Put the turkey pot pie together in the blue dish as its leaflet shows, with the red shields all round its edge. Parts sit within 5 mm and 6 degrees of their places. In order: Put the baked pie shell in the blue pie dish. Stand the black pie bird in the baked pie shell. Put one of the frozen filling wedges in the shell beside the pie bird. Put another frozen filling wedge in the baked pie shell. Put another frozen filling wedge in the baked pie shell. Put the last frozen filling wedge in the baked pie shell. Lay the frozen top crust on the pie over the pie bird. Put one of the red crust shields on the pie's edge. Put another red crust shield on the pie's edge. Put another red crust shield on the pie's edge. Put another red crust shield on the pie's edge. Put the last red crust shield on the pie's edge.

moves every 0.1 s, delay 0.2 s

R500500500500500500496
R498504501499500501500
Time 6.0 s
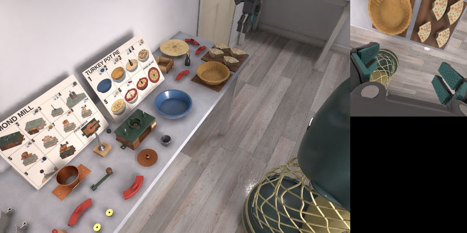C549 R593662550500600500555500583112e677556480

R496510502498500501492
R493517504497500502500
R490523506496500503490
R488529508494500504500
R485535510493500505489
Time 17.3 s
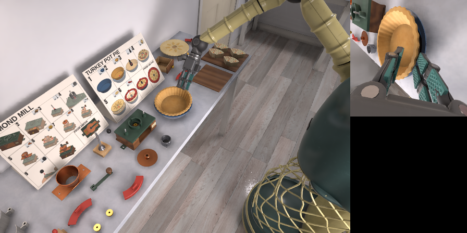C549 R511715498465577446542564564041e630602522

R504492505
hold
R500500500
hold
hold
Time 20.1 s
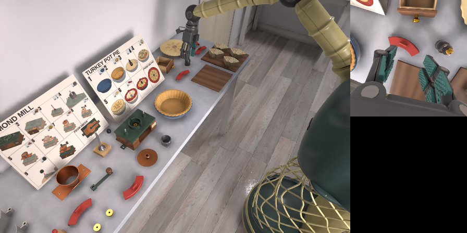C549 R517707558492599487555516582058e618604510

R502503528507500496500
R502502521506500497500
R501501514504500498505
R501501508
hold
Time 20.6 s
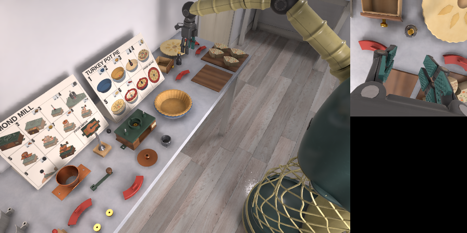C549 R518708573499600499555501583058e613611511

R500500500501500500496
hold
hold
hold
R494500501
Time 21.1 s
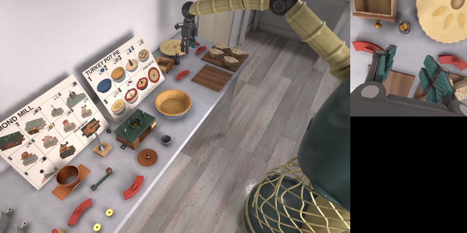C549 R519709574500600500555500583060e613611511

R487501501500500500496
R481503502
R477504503
R475504504500500500497
R476505504500500500495
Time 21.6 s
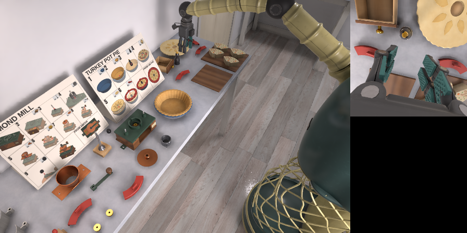C549 R512709575500600500555500583056e608620512

R482508503
R489510502
R494512501
R497514501500500501495
R498516501
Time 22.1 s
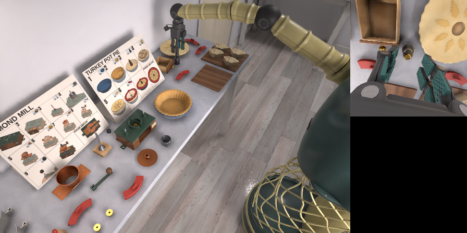C549 R503713577501600500555500583051e602634514

R500516500
R500515499
R500512499
R500507500
R500502500500500500503
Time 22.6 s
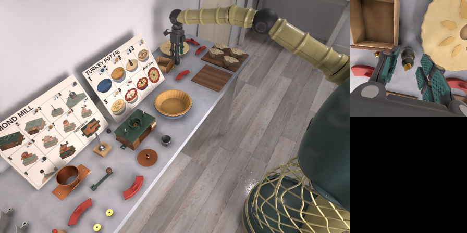C549 R502722577500600500555500583046e601637515

R500499500500500500503
R500499500500500500503
R500499500500500500495
hold
hold
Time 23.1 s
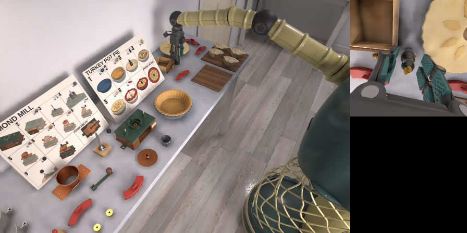C549 R502723577500600500555500583049e601638515

hold
hold
R500500500500500500466
hold
hold
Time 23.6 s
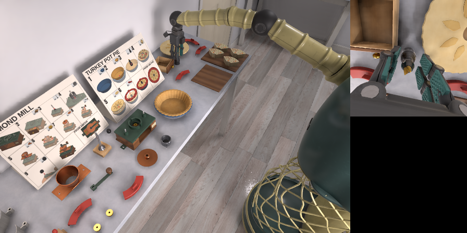C549 R502723577500600500555500583026e601638515

hold
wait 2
R501494499
R501487499
R501480499
R501477499
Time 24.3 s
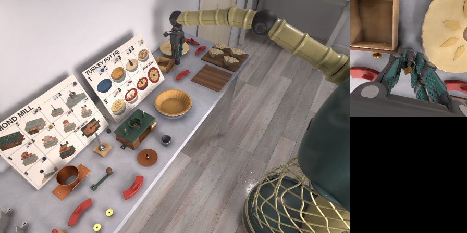C549 R502721577500600500555500583021e602636515

R501476498
R501476496
R501479491
R500484486
R499488479
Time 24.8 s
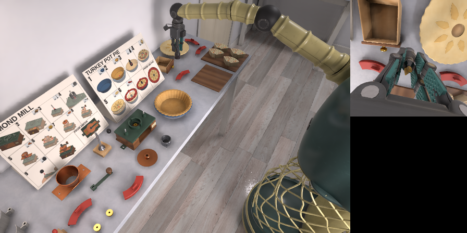C549 R503709576500600500555500583021e603630513

R498493471
R497496463
R497498457
R497498454
R497498454
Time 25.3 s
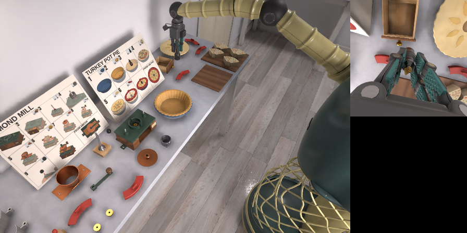C549 R502705561500600500555500583021e604618502

R497499454
R497499454
R497498454
R497498455
R496499455e501489478
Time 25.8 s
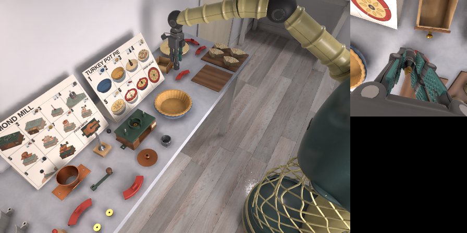C549 R500705536500600500555500583021e604607487

R496499455e503490485
R496499455e505490493
R496498454e506491497
R497498454e504492495
R497499454e503494493
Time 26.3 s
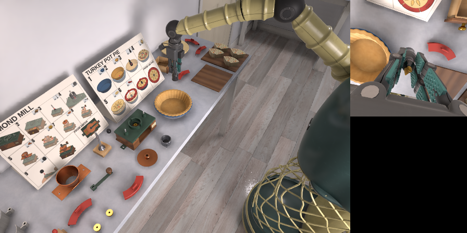C549 R498704511500600500555500583021e606601479

R497499456e502495494
R498500459e502497497
R498499464e501498498
R498499469
R498502476e499501499
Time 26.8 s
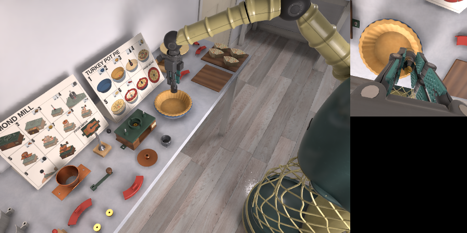C549 R497704487500600500555500583021e607599475

R499505482e499503507
R500509491
R500512496
R499513498
R499511499
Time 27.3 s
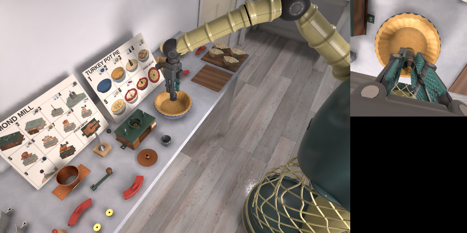C549 R497707477500600500555500583021e606600476

R500506500
hold
hold
hold
R500504500
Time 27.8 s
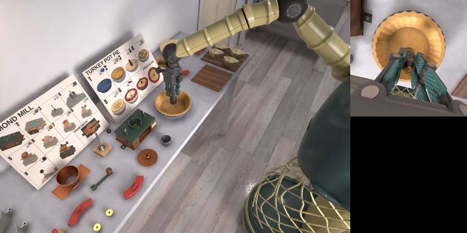C549 R496711477500600500555500583021e605601476

R500508501
R499511500
R499512500
R500512500
R500511500e497505504
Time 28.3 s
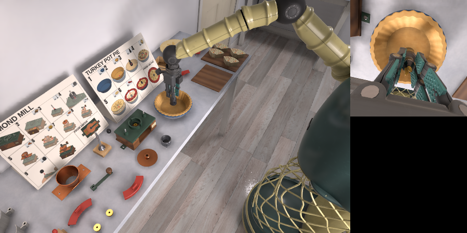C549 R496714477500600500555500583021e604604476

R500509500
R500508500
R500507500
R500505500
hold
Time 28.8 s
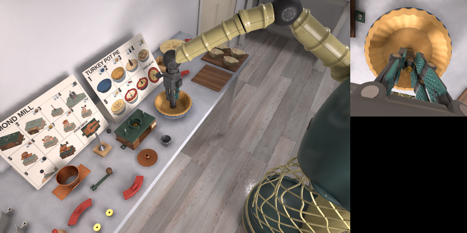C549 R496720477500600500555500583021e602606477

hold
R500502500500500500523
hold
hold
hold
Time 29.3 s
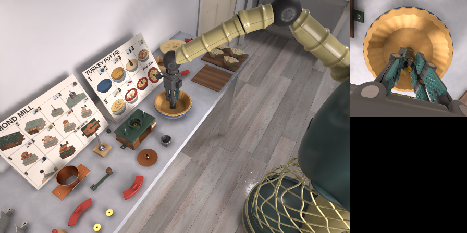C549 R496721477500600500555500583038e602606477

R500496500
R500489500
R500482500500500500503
R501476500
R501473500
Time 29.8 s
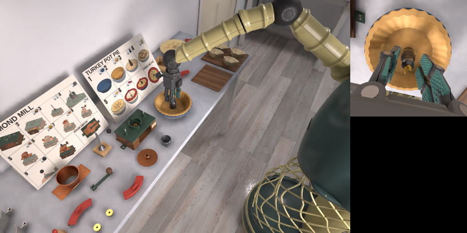C549 R496717477500600500555500583048e603604477

R500472500500500500503
R500480500
R500491500
hold
hold
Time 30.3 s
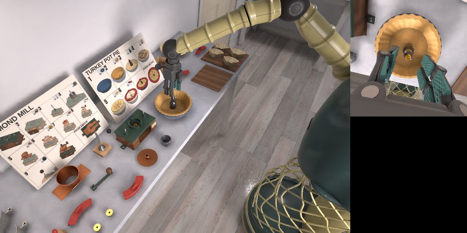C549 R496705477500600500555500583050e607600476

R500500500
R501499501
R505500506500501500500
R510500511500502500503
R515499517500503500500
R519498522500504500505
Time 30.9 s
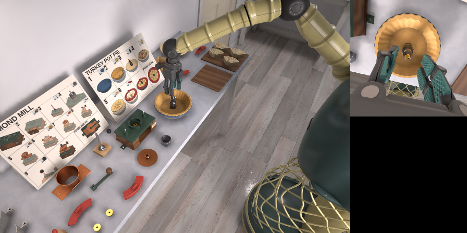C549 R497706479500600500556500583050e608598477

R524499527500506500500e517487516
R528499532500506500503
R530500535500506499500
R530499535500507499500
R530500534500507500503
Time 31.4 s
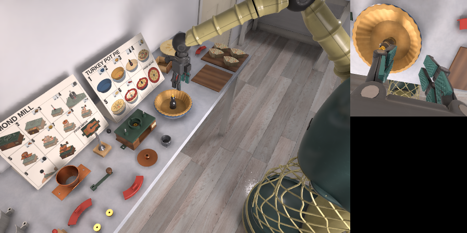C549 R510705494500600500564500577059e617591485

R531500535501506500506
R531500536501506499500
R530500535500507499500e520492519
R530500535500507500503
R531500536500507500506
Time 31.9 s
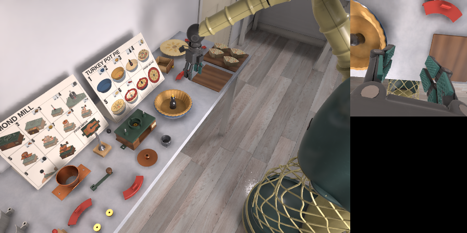C549 R526706513500600500573500568065e628585494

R531500535500506499500
R530500534500506499500
R530501535501507500503
R532502534501507500505
R531501533500506499500
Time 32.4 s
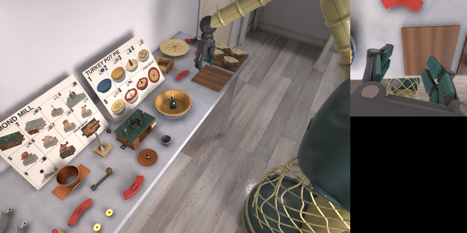C549 R543706533500600500581500559074e639581503

R530502534500506499500e519498518
R530504535500506500500
R531505535500506500504
R531505534501507499500
R531505534501507499500
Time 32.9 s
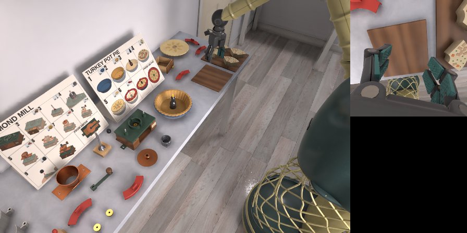C549 R560708552500600499587501549080e650580513

R531505534500506500500
R531506534500506500504e518502518
R530507534501506500500
R529507533501506500500
R530506533500506499500
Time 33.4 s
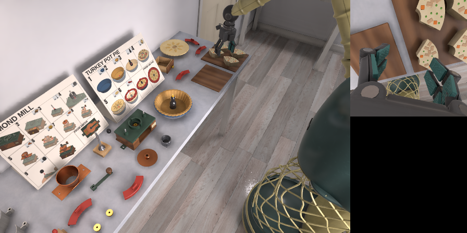C549 R577711571500600499593500537084e659581522

R531506534500506499504
R530507534501506500500
R528506532501506500500e516507516
R524504527500505500500
R520503522500504500500
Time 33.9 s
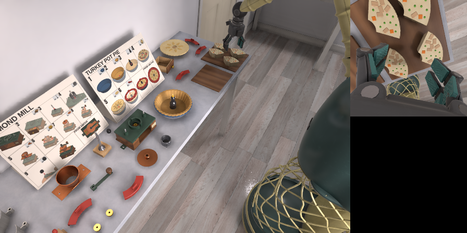C549 R593715590500600500596500526088e667584530

R515503516501503499500
R510502511501502499505
R505500505
hold
R500499499500500500496
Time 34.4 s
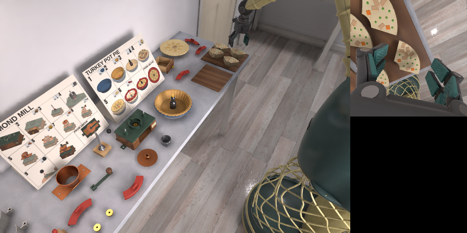C549 R602717600500600500598500521093e671586534

R499499499
hold
hold
hold
R500505499
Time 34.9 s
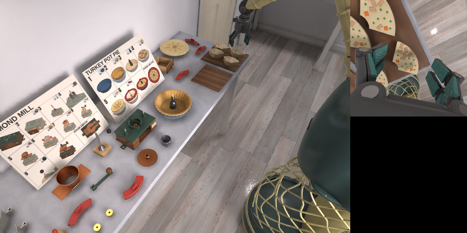C549 R602716600500600500598500521090e671586534

R500511499
R500516500
R500518500500501500503
R500519499
R500517499500500500497
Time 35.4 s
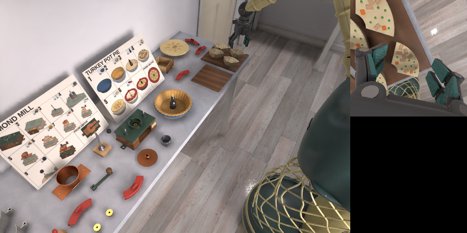C549 R602722600500600500598500520090e669588536

R500513499
R500509499
R500504499
R500501499
hold
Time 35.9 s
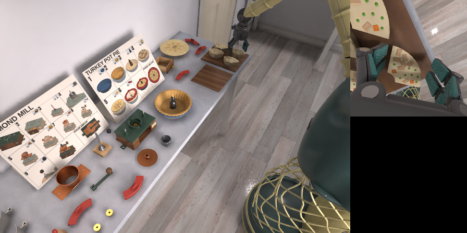C549 R602730600500600499598500520089e666591538

R500500500500500500477
hold
hold
hold
hold
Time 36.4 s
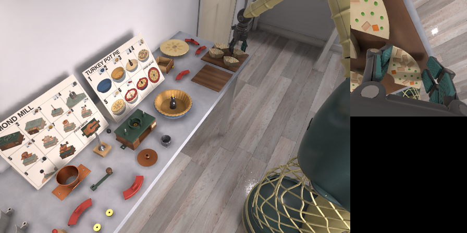C549 R602730600500600499598500520071e666591538

hold
R500495500
R500490500
R500485499
R500483499
R500483499
R500483499e508493496
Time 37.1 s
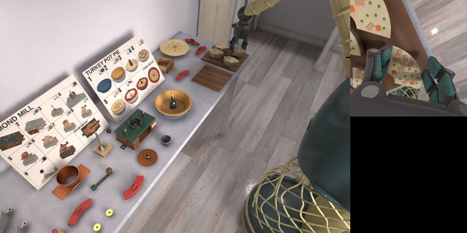C549 R602724600500600500598500520071e668589536

R500483499
R500485500
R500491500
hold
hold
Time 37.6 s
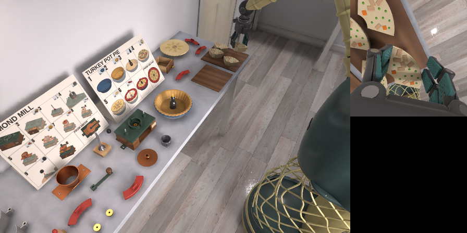C549 R602717600500600500598500520071e671586534

R496498495500499500500
R492495491
R488493487501498500500
R485492484500497500500
R482493481500496500500
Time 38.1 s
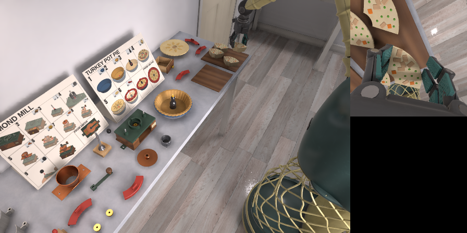C549 R599716597500600500598500522071e669584532

R478495478500495500500
R473497474500494500500
R469499472499494500500e486500492
R467499470499493500500
R466499469500493501500
